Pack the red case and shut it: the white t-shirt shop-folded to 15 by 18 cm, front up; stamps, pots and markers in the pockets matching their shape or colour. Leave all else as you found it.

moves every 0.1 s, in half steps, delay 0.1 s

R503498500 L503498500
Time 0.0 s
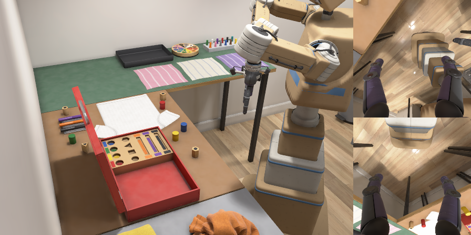C534 R581700604500600500469500405126t500426646i500574647e595607651 L571680551500600501532499595126t500575646i500426647e557599502

B501500501
B505500502
R503498503 L503496503 B510501504
B515502507
B520502509
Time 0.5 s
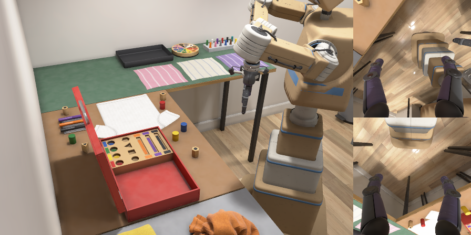C534 R579700604500600500470500405126t500426646i500574647e593607651 L568680551500600501531499595126t500575646i500426647e556599501

B525502511
B530502513
B533503515
B537504517
B541504519
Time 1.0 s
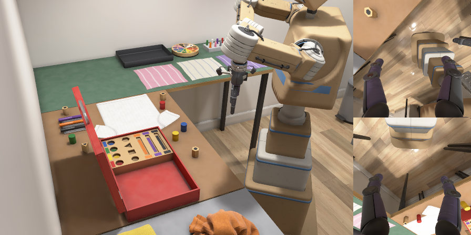C534 R564700604500600500474500403126t500426646i500574647e577607651 L556680551500600501527499596126t500575646i500426647e546599501

B543504520
B546504521
B547504521
B549505522
B549505522
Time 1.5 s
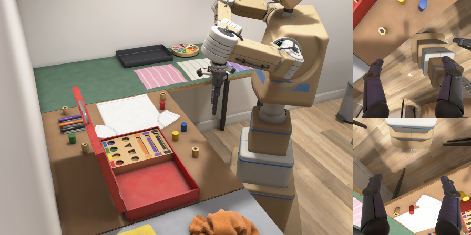C534 R540700602500600500481500402126t500426646i500574647e551607651 L536680548500600501519499598126t500575646i500426647e530599498

B550505522
B548505521
B549505522
B546504521
B543504520
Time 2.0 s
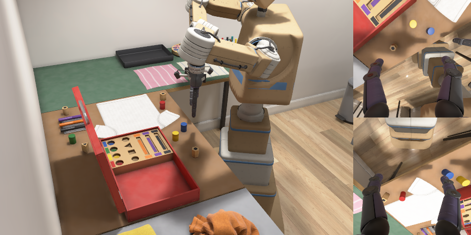C534 R514700598500600500489500401126t500426646i500574647e521607647 L514680544500600501512499599126t500575646i500426647e513599494

B541504519
B537503517
B534503515
B530503513
B526503512
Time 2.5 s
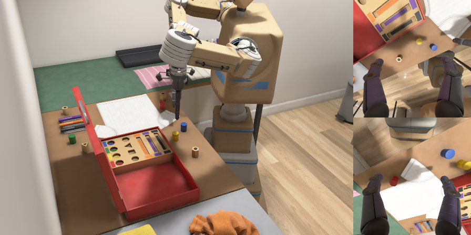C534 R494700594500600500495500400126t500426646i500574647e497607643 L498680540500600501505499600126t500575646i500426647e499599489

B521502510
B516501507
B511501505
B506500502
hold
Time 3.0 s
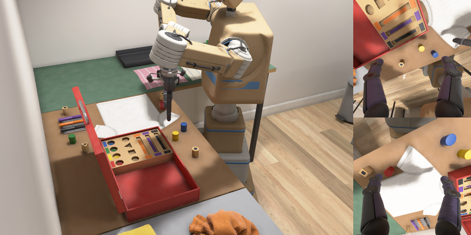C534 R485700592500600500498500400126t500426646i500574647e486607641 L491680538500600501503499600126t500575646i500426647e492598487

hold
hold
hold
R501498502500498500500t500501500i500499500 Lt500499500i500501500
R499496506500492500500t500512500i500488500 Lt500488500i500512500
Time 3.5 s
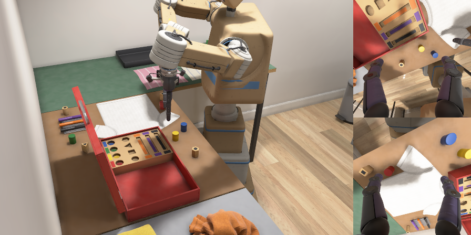C534 R485700592500600500498500400126t500426646i500574647e485607641 L490680538500600501503499600126t500575646i500426647e492599487

R499494511500484500500 Lt500488500i500512500
R497492515500474500500t500510499i500490499 Lt500490500i500511500
R494490518500466500500t500507499i500490499 Lt500493500i500511500
R492490519500462500500t500506500i500489500 Lt500494500i500511500
R492492519500460500500t500505500i500488500 Lt500495500i500511500
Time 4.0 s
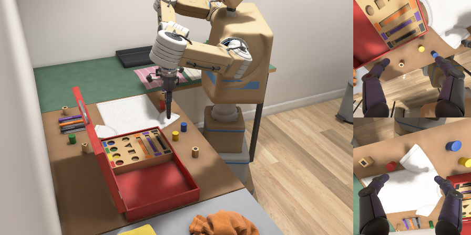C534 R484699595501600500519500402099t500441646i500557646e485605643 L490680538500600501503499600099t500559647i500444647e492599487

R494492521500460500500t500506500i500488500 L503498507t500494500i500511500
R494492521500462500500t500507500i500488500 L504498515500498500500t500493500i500511500e496492514
R492492522500462500500t500508500i500488500 L503500523500496500500t500492500i500511500e493486523
R492494522500460500500t500508500i500488500 L503502529500494500500t500492500i500512500e491484530
R492494519500462500500t500508500i500488500 L504502530500494500500t500492500i500512500e488488530
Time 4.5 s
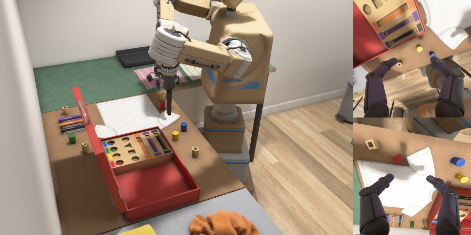C534 R481698599500600500552500414070t500452646i500539647e485602647 L491681541500600500501500600072t500548647i500460647e491597490

R494494518500462500500t500508500i500494500 L505502529t500492500i500511500e490490529
R494494521500462500500t500509500i500495500 L504504530500496500500t500493500i500506500e490490529
R495496522500460500500t500512500i500496500 L502506532500494500500t500489500i500504500e488492530
R494496521500460500500t500512500 L502504532500494500500t500488500e487496531
R494496521498460501500t500506499i500489498 L505506532501494502500t500494498i500511497
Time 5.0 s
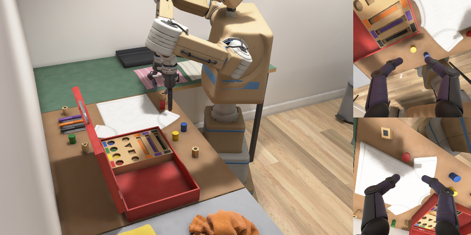C534 R479697604501600501578500437045t500467646i500528647e485599651 L491683548501600500496500600046t500534647i500472647e488594498

R494496521498462501500t500503500i500499500 L504506530501494502500t500496499i500501499
R495496519500462500500t500501500 L505506529500494500500t500498500
R494496518500462500500 L505506529500496500500
R492498519500460500500e505488506 L505506529500496500500i500498501
R494498521500462500500 L503506529500494500500
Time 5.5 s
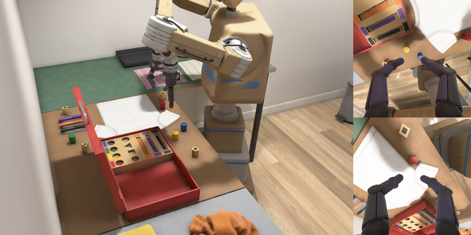C534 R477697609500600500595500468037t500472646i500526647e485597655 L491685556500600500491500600037t500528646i500474646e485594507

R495496519500460500500 L504508530501494502500
R495496519500462500500 L503508529501494502500
R494496521500462500500 L504506527500494500500
R495496519500462500500 L506508526500494500500
R495496519501460502500 L506510526500496500500
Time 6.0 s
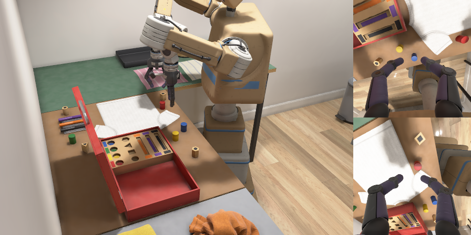C534 R475697614500600500600500503038t500472646i500526647e486594657 L492687563500600500486500599038t500528646i500473647e482596514

R495498519501462502500 L503510526500494500500
R492498519501462504500 L503510526
R494500521502462506500 L506510526501494502500
R497500518503464507500 L506510526501494502500
R497500518505462509500 L504512527501494502500
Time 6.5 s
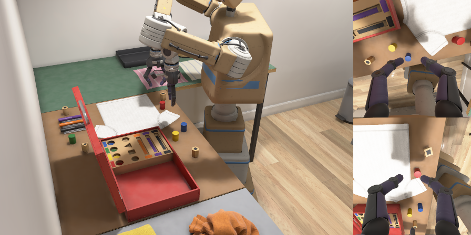C534 R473697619497600501593502537038t500472646i500526647e487592660 L492691570500600500481500598038t500528646i500473647e481599522

R495502519505462509500 L506512526500494500500
R494504518505462509500e505490496 L506512526500494500500
R494506518505462509500 L506512526500496500500
R497506518505462509500 L504514525501496502500
R497508518505464509500e496508514 L505514522501494502500
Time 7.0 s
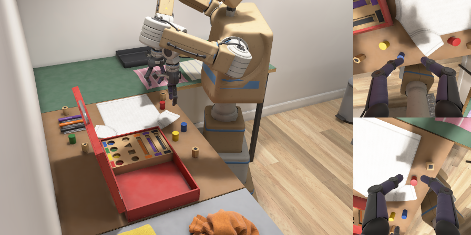C534 R471698624489599503574506567038t500472646i500527647e488589660 L493695577500600500477500597038t500528646i500473647e480602530

R497508518505464509500e491516520 L505514522500494500500
R497508518505462509500e490516523 L506514523500494500500
R497510518505462509500e489520527 L506514523500494500500
R497512518503462510500e488526530 L506516523
R497514518503462510500e486534534 L505516522501496502500
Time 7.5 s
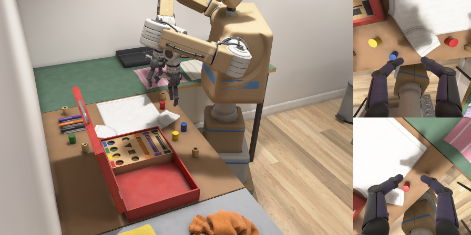C534 R469701629480598501548508587038t500472646i500527647e486592664 L494699583500600500472500596038t500528646i500473647e479605537

R495514519505462509500e489528534 L506516521501494502500
R495514519505462509500e491528533 L506516521500494500500
R497514518505462509500e491532540 L504516520500494500500
R498516520505462509500e494532541 L504516520
R498516520505464509500e495536542 L506518521501496502500
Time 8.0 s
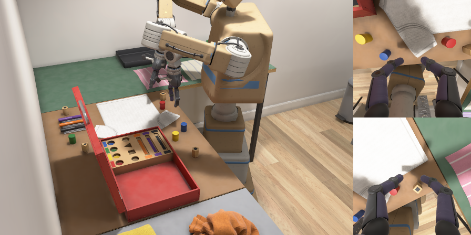C534 R468706634473596497515507599038t500472646i500527647e484599674 L494704588500600500467500594038t500528646i500473647e480609543

R497516518505462509500e498536548 L508518519501494502500
R497514518505462509500e501532546 L507518518500494500500
R495516519505462509500e505534550 L505520519500494500500
R495518519503464510500e508542558 L505518519
R495516517502466509500e511538555 L505516516501496502500
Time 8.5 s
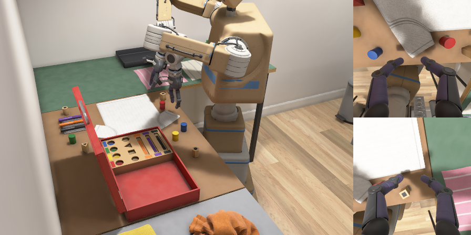C534 R466710639467594490480503598038t500472646i500527647e484608685 L495709594500600500463500593038t500528646i500473647e481614549

R498512514503470507500e512526544 L506514513500496500500
R499506508502478506500e509520531 L505510509500496500500
R501506504503484503500 L504508505
R500500500501492502500
hold
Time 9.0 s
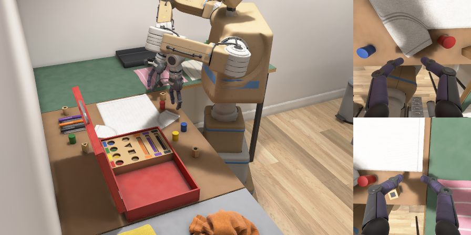C534 R465714642466593485460500592038t500472646i500527647e486614695 L496713597500600500460500592038t500528646i500473647e482617553

R502496499 L502498499
hold
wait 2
R503496497 L503496497
R503494495 L503494495
hold
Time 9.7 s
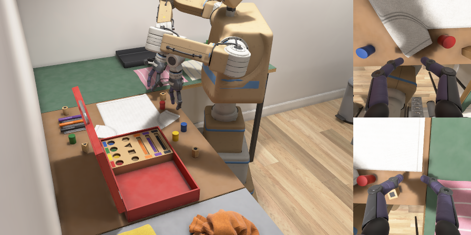C534 R465714642466593485460500592038t500472646i500527647e486614695 L496713597500600500460500592038t500528646i500473647e482617553

hold
hold
R497502497 L499502498
R493506495 L497508497
R488512492 L493516495
R486516488 L492522493
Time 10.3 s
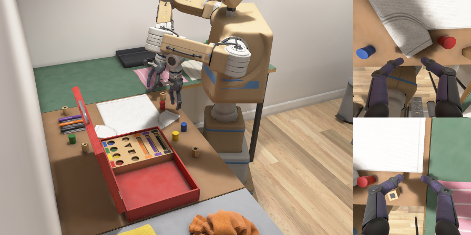C534 R464714642465593485460500592038t500472646i500527647e486615695 L496713596500600500461500592038t500528646i500473647e482618553

R486518488 L493524495
R488520492 L496522498
R493522495 L497524497
R496522495 L500524497
R497520497 L502522496
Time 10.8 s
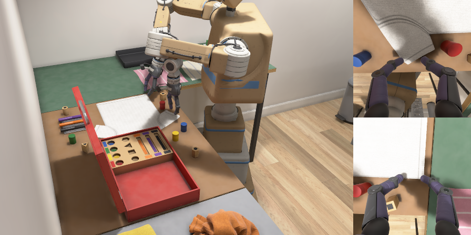C534 R460720640466593485460500592038t500472646i500527647e484620693 L494720596500600500460500592038t500528646i500473647e481622553

R499518498 L503518497
R500514497 L502514499
R502508496 L502508499
R503502497 L502502499
hold
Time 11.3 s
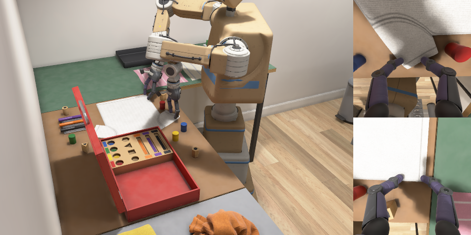C534 R459725639466593485460500592038t500472646i500527647e484624692 L494725596500600500460500592038t500527646i500473647e481626553

hold
hold
R502500496e501512504 L500500497
R502502496e502518509
R502502499
hold
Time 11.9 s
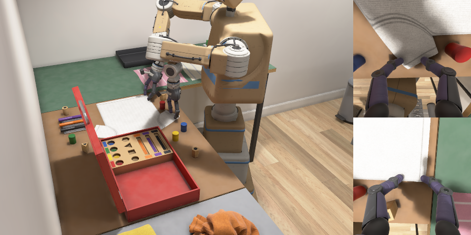C534 R460725639466593485460500592038t500472646i500527647e484626693 L494725596500600500460500592037t500527646i500473647e481626553

L503500497
hold
Rt500504500i500496500 Lt500496500i500505500
R503498497
R503498495t500504500i500496500 Lt500495500i500505500
R505498491t500504500i500496500 Lt500496500i500505500
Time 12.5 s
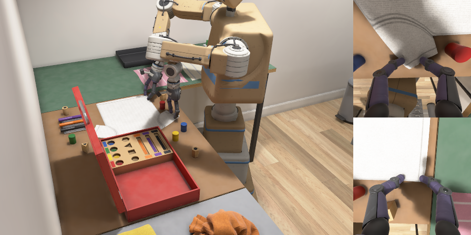C534 R460725639465593485460500592031t500476646i500523646e484626693 L494725596500600500460500592031t500524646i500477647e481626553

R505500491t500504500i500496500 Lt500496500i500505500
R505500491t500504500i500496500 Lt500496500i500505500
R505498491t500504500i500496500 Lt500496500i500505500
R505500491t500504500 Lt500496500i500505500
R507500492t500504501i500496501 Lt500496500i500505500
